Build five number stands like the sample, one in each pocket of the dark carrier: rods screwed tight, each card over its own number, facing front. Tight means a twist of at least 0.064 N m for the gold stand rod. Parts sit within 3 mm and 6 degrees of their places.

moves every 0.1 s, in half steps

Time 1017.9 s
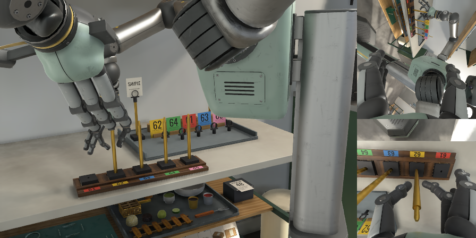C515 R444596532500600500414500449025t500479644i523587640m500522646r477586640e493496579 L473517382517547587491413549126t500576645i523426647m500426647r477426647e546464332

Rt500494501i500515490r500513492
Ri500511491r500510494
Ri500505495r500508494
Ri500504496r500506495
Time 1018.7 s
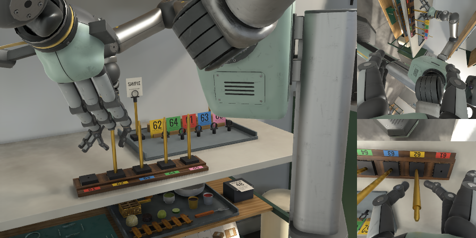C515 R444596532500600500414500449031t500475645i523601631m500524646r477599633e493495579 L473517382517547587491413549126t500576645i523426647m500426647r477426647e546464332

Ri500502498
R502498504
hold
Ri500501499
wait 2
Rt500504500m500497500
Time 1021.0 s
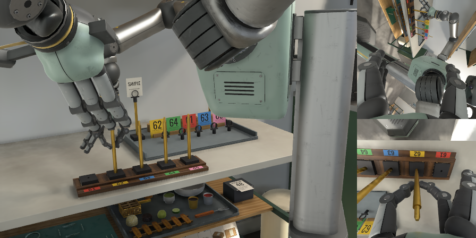C515 R444596533500600500414500449005t500489644i523593637m500511646r477593637e493496579 L473517382517547587492413549126t500576645i523426647m500426647r477426647e546464332

Rt500516492i500493504m500474486r500493505
Rt500512494i500493504m500478490
Rt500513494i500493504r500498501
Ri500493504
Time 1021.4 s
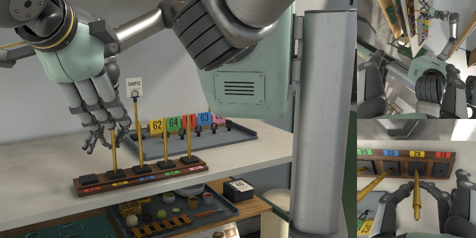C515 R444596533500600500414500449006t500488644i523585642m500512646r477586642e493495579 L473517382517547587491413549126t500576645i523426647m500426647r477426647e546463332

R503498501500506500500
R503498501500516500500
R503498501500522500500i500497501r500505497e497498497
R503498501500526500500
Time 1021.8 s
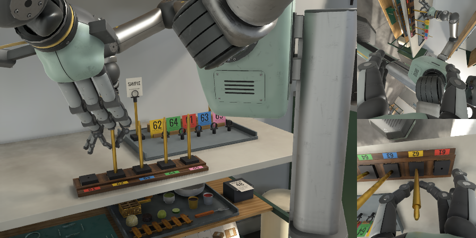C515 R444596533500600500408500460006t500488644i523579645m500511646r477585643e493496579 L473517382517547587491413549126t500576645i523426647m500426647r477426647e546463332

R502498499500530500500
R504498500500532500500
R503498501500528500500t500517492i500499500m500474486
R503498501500522500500t500516492i500498501m500475487e499492498
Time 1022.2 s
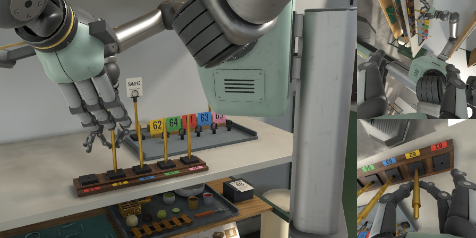C515 R444596533500600500402500481005t500488644i523578645m500511646r477589640e493497579 L473517382517547587491413549126t500576645i523426647m500426647r477426647e546462332

R503498501500514500500t500514494m500479490
Rt500515493m500477488e496484495
R502498499500502500500t500519491i500501500m500472485
Rt500522488m500468481
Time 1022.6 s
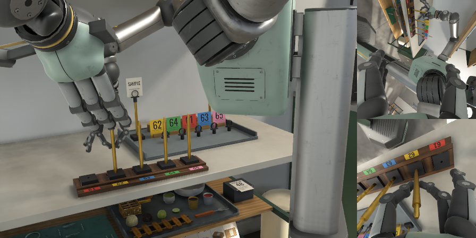C515 R444596532500600500401500485005t500488644i523578645m500511646r477589640e492494578 L473517382517547587491413549126t500576645i523426647m500426647r477426647e546462332

R503498503t500524486m500465477
Rt500527484m500461473
Rt500529482m500458469
hold
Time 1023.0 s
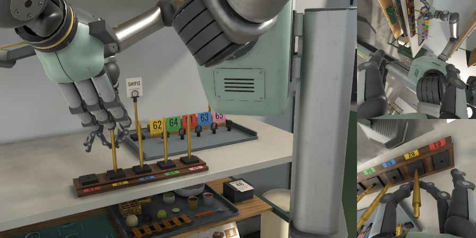C515 R444596533500600500401500485000t500493642i523578645m500503643r477589640e492494579 L473517382517547587491413549126t500576645i523426647m500426647r477426647e546462332

hold
Rt500525484i500499500m500465474
hold
Rt500497503i500525484m500504504r500514489
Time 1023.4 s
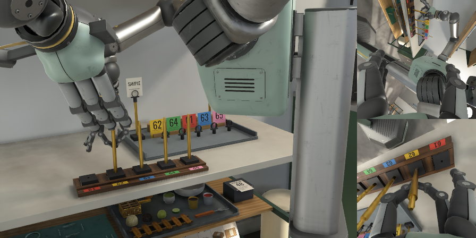C515 R444596533500600500401500485000t500493642i523578645m500504643r477589640e492494579 L473517382517547587491413549126t500576645i523426647m500426647r477426647e546462332

Rt500493503m500509504
Rt500490502m500512503
Rt500488501m500513501r500504496
Rt500485500m500512500
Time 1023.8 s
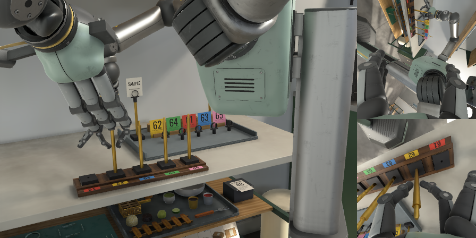C515 R444596533500600500401500485016t500482645i523602630m500516647r477601630e492494579 L473517382517547587491413549126t500576645i523426647m500426647r477426647e546462332

Rm500510500r500501499
Rt500494500m500506500
hold
hold
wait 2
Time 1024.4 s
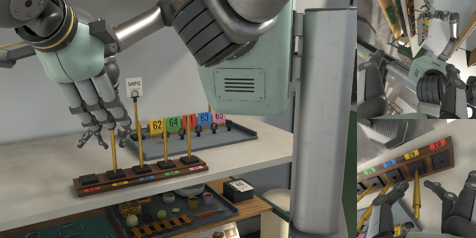C515 R444596533500600500401501485032t500474645i523602629m500524647r477603629e492494579 L473517382517547587491413549126t500576645i523426647m500426647r477426647e546462332

R503498497
R504498494
hold
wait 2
Rt500504500m500496500
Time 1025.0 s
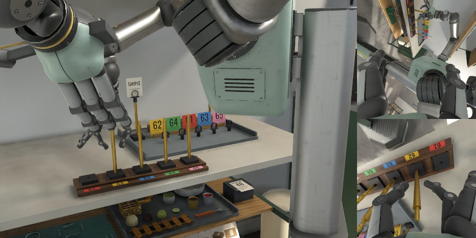C515 R444596532500600500401501485032t500474645i523602629m500524647r477603629e492494578 L473517382517547587491413549126t500576645i523426647m500426647r477426647e546462332

Rt500505500m500495500
Rt500505500m500495500
Rt500505500m500495500
Rt500505500m500495500
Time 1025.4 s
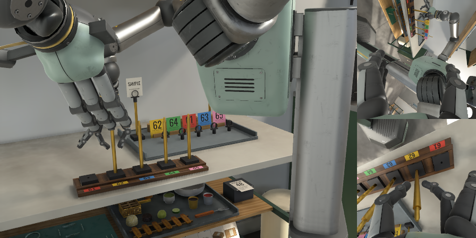C515 R444596532500600500401501485022t500479645i523602629m500519647r477603629e492494578 L473517382517547587491413549126t500576645i523426647m500426647r477426647e546462332

Rt500505500m500495500
Rt500505500m500495500
Rt500505500m500495500
Rt500505500m500495500
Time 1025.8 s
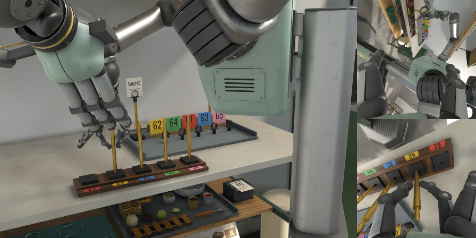C515 R444596532500600500401500485011t500485645i523602629m500513647r477603629e492494578 L473517382517547587491413549126t500576645i523426647m500426647r477426647e546462332

Rt500505500m500499500
Rt500501500m500498499
Rt500511495i500498502m500480491r500497502
Rt500522488i500495504m500464478r500494505
Rt500530481i500494505m500455466r500494505
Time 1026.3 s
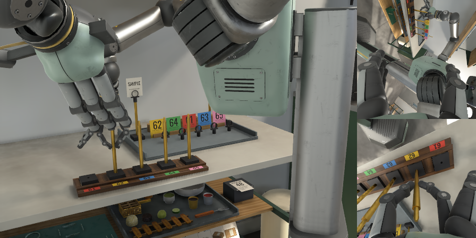C515 R444596532500600500401500485005t500488645i523601631m500510646r477600631e492494578 L473517382517547587491413549126t500576645i523426647m500426647r477426647e546462332

Ri500494505m500457467r500494505
Rt500525485i500494505m500463475r500494505
Rt500517491i500494505m500475485r500493505
Rt500513494i500493505m500481490r500493504
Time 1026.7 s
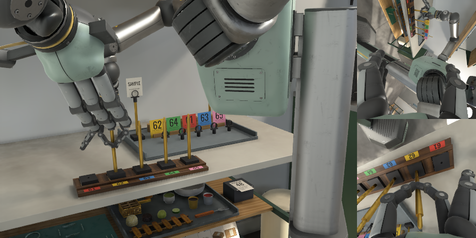C515 R444596532500600500401500485000t500492642i523593637m500503643r477593637e492494578 L473517382517547587492413549126t500576645i523426647m500426647r477426647e546462332

Rt500496502i500509493m500505503r500510492
Rt500499502i500511491m500501503
Rt500501502
Rt500503501m500498501
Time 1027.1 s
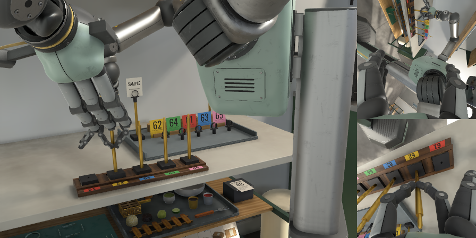C515 R444596532500600500401501485000t500490645i523600632m500506646r477602630e492494578 L473517382517547587491413549126t500576645i523426647m500426647r477426647e546462332

Rt500504500
Rt500512494i500501499m500482491r500499501
Rt500523487i500497502m500466477r500496503
Rt500531479i500494505m500456463r500493506
Rt500525484i500492506m500462471r500494505
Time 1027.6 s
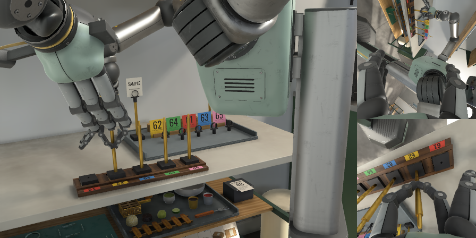C515 R444596532500600500401500485000t500493644i523596635m500504646r477599633e492494578 L473517382517547587491413549126t500576645i523426647m500426647r477426647e546462332

Rt500519489i500493505m500469480r500494505
Rt500513493i500494504m500477487r500494505
Ri500498501r500493505
Ri500501499
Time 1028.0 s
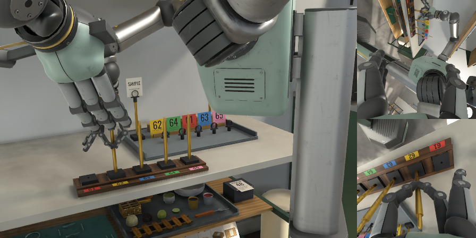C515 R444596532500600500401500485000t500493644i523585642m500504646r477591638e492494578 L473517382517547587492413549126t500576645i523426647m500426647r477426647e546462332

hold
hold
Ri500505497
hold
hold
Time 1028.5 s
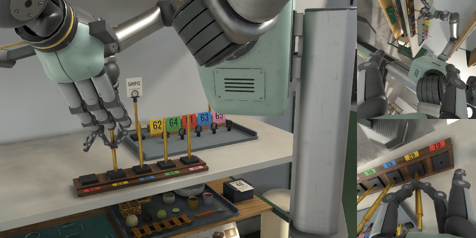C515 R444596532500600500401501485000t500493644i523586642m500504646r477589640e492494578 L473517382517547587491413549126t500576645i523426647m500426647r477426647e546462332

Rt500511495i500504497m500480489r500501499
Rt500499498i500504497m500495495r500506495
Rt500486500i500511491m500513499r500508494
Rt500483501i500512491m500519501r500510492
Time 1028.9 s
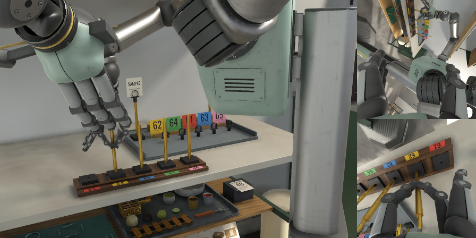C515 R444596532500600500401501485000t500490644i523588640m500506645r477593637e492494578 L473517382517547587491413549126t500576645i523426647m500426647r477426647e546462332

Rt500485501m500519502r500510492
Rm500513501
Rm500505500
Ri500504497m500501500
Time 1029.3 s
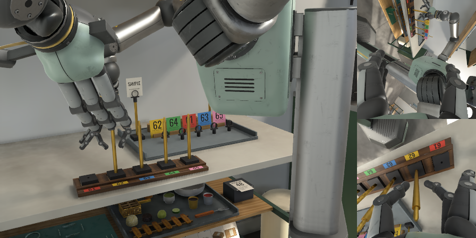C515 R444596532500600500401501485032t500476645i523596635m500525647r477602629e492494578 L473517382517547587492413549126t500576645i523426647m500426647r477426647e546462332

Ri500504497
Ri500504497m500499500
Ri500504496
Ri500503497
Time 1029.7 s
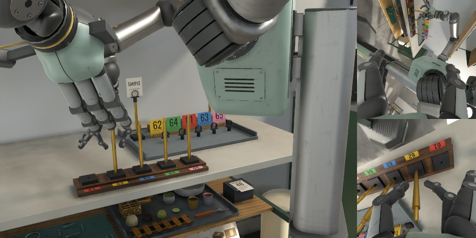C515 R444596532500600500401501485032t500475645i523600631m500524647r477602629e492494578 L473517382517547587491413549126t500576645i523426647m500426647r477426647e546462332

hold
R503500503501492502500
R502504505501478502500
R503506507498458501500
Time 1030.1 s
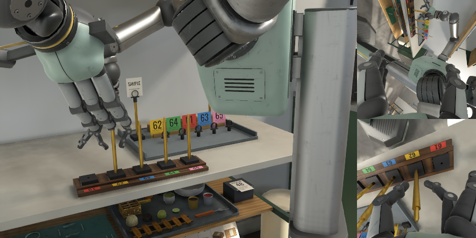C515 R444596532500600501402500478032t500475645i523602629m500524647r477602629e492494578 L473517382517547587491413549126t500576645i523426647m500426647r477426647e546462332

R502508505500438500500e498490496
R503508501500428500500
R504506498500424500500
R502506499500432500500
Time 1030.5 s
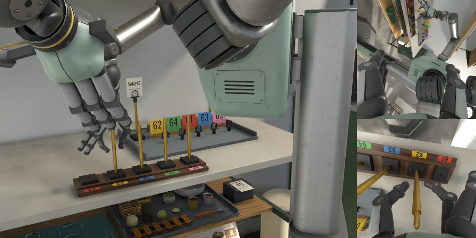C515 R444598532500600500426500433032t500475645i523602629m500524647r477603629e492492578 L473517382517547587492413549126t500576645i523426647m500426647r477426647e546463332

R503506501500448500500e495490493
R503504501500466500500
R503502501500480500500
R503500501500490500500
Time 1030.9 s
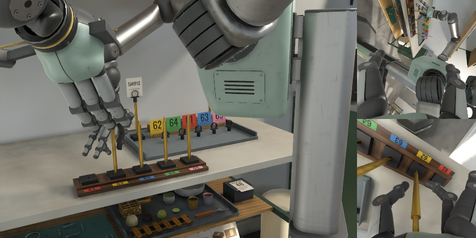C515 R444599532500600500448500415032t500475645i523602629m500524647r477603629e491491576 L473517382517547587492413549126t500576645i523426647m500426647r477426647e546463332

hold
R503498503
hold
hold
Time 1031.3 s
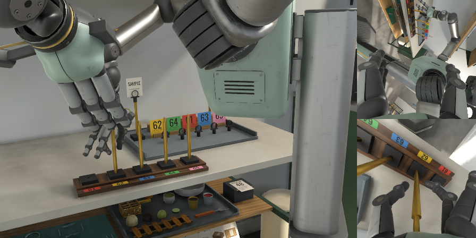C515 R444599533500600500449500414032t500475645i523602629m500524647r477603629e491491577 L473517382517547587492413549126t500576645i523426647m500426647r477426647e546463332

hold
R503500503
hold
R503502503
R503504503
R503506503
R503506501
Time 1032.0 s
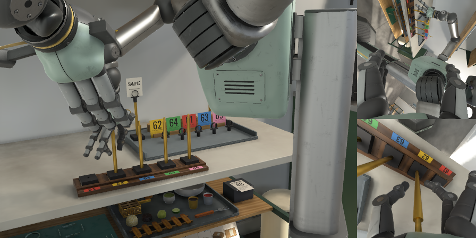C515 R444600533500600500449500414032t500475645i523602629m500524647r477603629e491491577 L473517382517547587491413549126t500576645i523426647m500426647r477426647e546463332

R503506501
R503506501
R503504501
R503502501
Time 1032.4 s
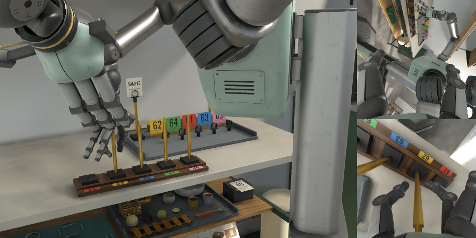C515 R444602533500600500449500414032t500475645i523602629m500524647r477603629e491492577 L473517382517547587491413549126t500576645i523426647m500426647r477426647e546463332

hold
hold
R503502501
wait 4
R501502502
R501504502
R503506501
R503506501
R503508501
R501508502500498500500
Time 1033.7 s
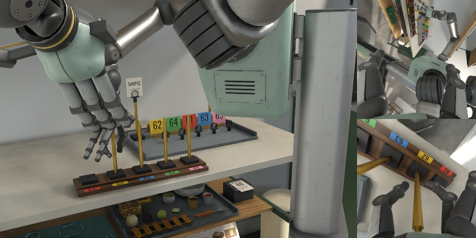C515 R444602533499600500449500414032t500475645i523602629m500524647r477603629e491493577 L473517382517547587492413549126t500576645i523426647m500426647r477426647e546463332

hold
R503508501500500500500
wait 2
R503510503
R503512503
R503514503
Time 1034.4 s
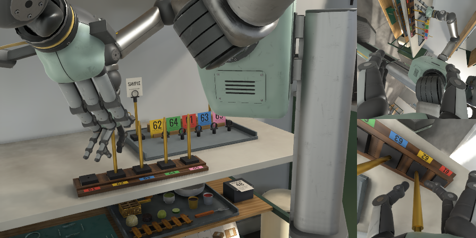C515 R444602533499600500449499414032t500475645i523602629m500524647r477603629e491493577 L473517382517547587492413549126t500576645i523426647m500426647r477426647e546463332

hold
R503516503
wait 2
Rt500503500m500496500
Rt500505500m500495500
Rm500495500
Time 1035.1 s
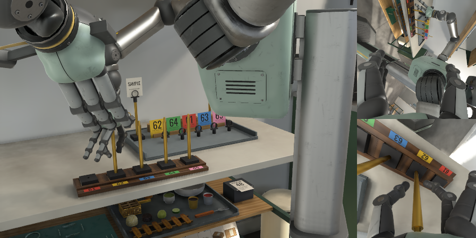C515 R444602533499600500449499414027t500477645i523602629m500521647r477603629e491493577 L473517382517547587492413549126t500576645i523426647m500426647r477426647e546463332

Rt500504500m500495500
Rt500504500m500495500
Rt500504500m500495500
Rt500504500m500495500
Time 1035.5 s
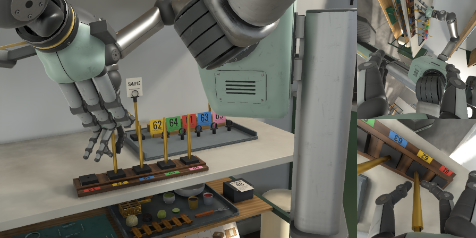C515 R444602533499600500449499414017t500481645i523602629m500516647r477603629e491493577 L473517382517547587492413549126t500576645i523426647m500426647r477426647e546463332

Rt500504500m500495500
Rt500504500m500495500
Rt500504501m500499500
Rt500504500
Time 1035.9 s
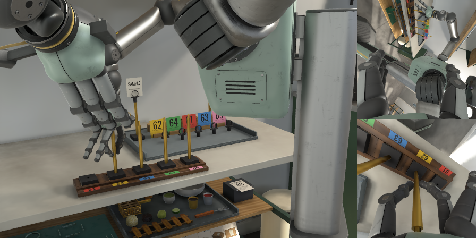C515 R444602533499600500449499414009t500486645i523602629m500513647r477603629e491493577 L473517382517547587492413549126t500576645i523426647m500426647r477426647e546463332

Rt500505498i500499501m500489496r500499501
Rt500516492i500495504m500471485r500495504
Rt500527484i500494505m500458471r500494505
Rt500529482i500494505m500456466r500494505
Rt500530482i500494505m500455466r500494505
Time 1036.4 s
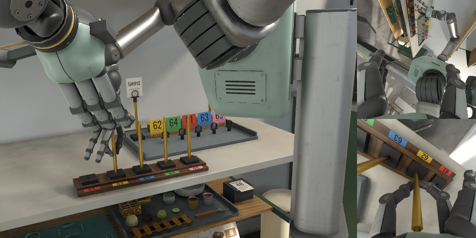C515 R444602533498600500449499414005t500488644i523596634m500510646r477597634e491493577 L473517382517547587492413549126t500576645i523426647m500426647r477426647e546463332

Ri500493505r500494505
Ri500493505m500456466r500493505
Ri500493504r500494504
Ri500493504
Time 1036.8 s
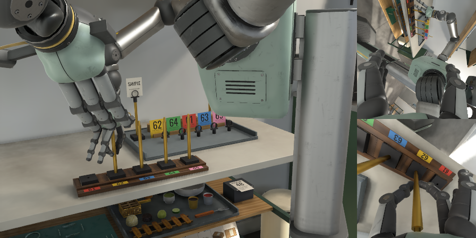C515 R444602533498600500449499414005t500488644i523588640m500510646r477589640e491493577 L473517382517547587492413549126t500576645i523426647m500426647r477426647e546463332

Ri500493504r500496502
R506516504501506497500t500529482i500493504r500496502
R506516504501514497500i500494503r500496502
R506516504501522497500r500495502
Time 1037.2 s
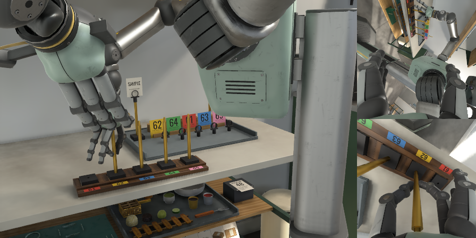C515 R444602533498600500444499417005t500488644i523580644m500510646r477584642e491493577 L473517382517547587492413549126t500576645i523426647m500426647r477426647e546463332

R506516504501530497500
R506516504501534497500i500498501r500495502
R506516504501534497500e494510496
R506516504501534497500
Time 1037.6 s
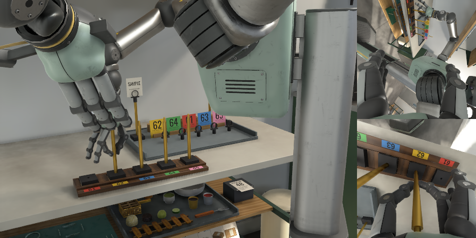C515 R444602533498600500426499433004t500488644i523578645m500510646r477579644e491494578 L473517382517547587492413549126t500576645i523426647m500426647r477426647e546463332

R506516504499534498500
R506516504499528498500
R506516504500522496500
R507516501500516496500
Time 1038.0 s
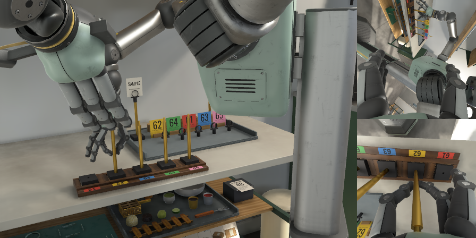C515 R443602533498600501415499448004t500488644i523578645m500509646r477579644e492496578 L473517382517547587492413549126t500576645i523426647m500426647r477426647e546462332

hold
R509516500498504496500
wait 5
Rt500516492m500475486
Rt500501500m500499500
Rt500499500m500501500
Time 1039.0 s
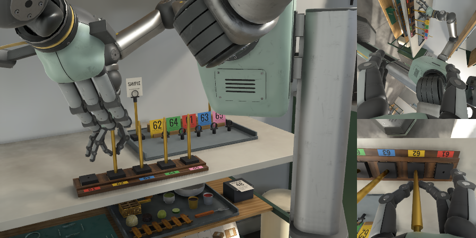C515 R444602533498600501413499450005t500487644i523578645m500510647r477579644e492496578 L473517382517547587492413549126t500576645i523426647m500426647r477426647e546462332

R507516501
Rt500499499m500499499
Rm500500499
Rt500496499i500502499m500504499r500502499
R505516502t500490500i500513493m500510499r500512494
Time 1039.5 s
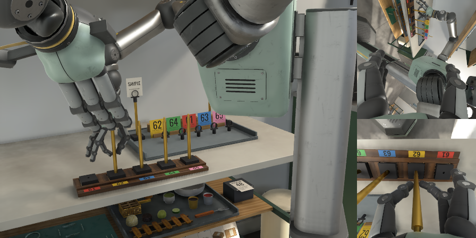C515 R444602533499600500413499450011t500484644i523578645m500513646r477579644e492496578 L473517382517547587492413549126t500576645i523426647m500426647r477426647e546462332

Rt500487501i500514492m500513500r500514492
Rt500492501i500514492m500509501r500514492
Ri500513491m500504501r500513491
Ri500510492r500510492
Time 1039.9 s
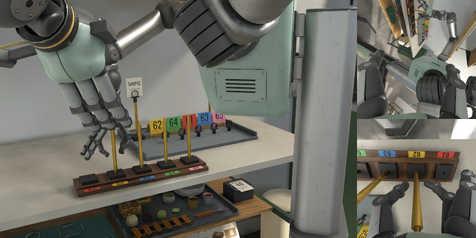C515 R444602533499600500413499451032t500475645i523596635m500524647r477596635e492496578 L473517382517547587492413549126t500576645i523426647m500426647r477426647e546462332

hold
Ri500504496r500503497
Rr500504496
Ri500504496r500503497
hold
R505514502
R505512502r500503498
R503508503
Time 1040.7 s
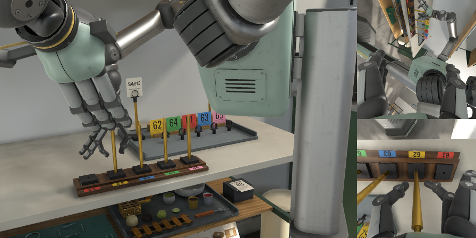C515 R444602533499600500413499451032t500474645i523598633m500524647r477600632e492496578 L473517382517547587492413549126t500576645i523426647m500426647r477426647e546462332

R503504503i500504496r500504496
R503502503
R503500503
R503498503
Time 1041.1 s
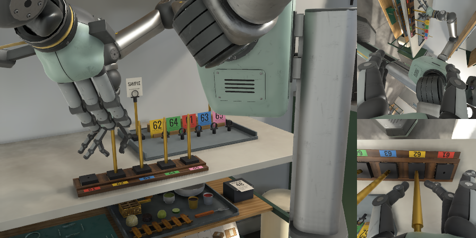C515 R444602533499600500413500451032t500474645i523598633m500524647r477603629e492496578 L473517382517547587491413549126t500576645i523426647m500426647r477426647e546462332

R503498501i500504496
R503498501
hold
hold
Ri500504496
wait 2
R503494501 Le502516499
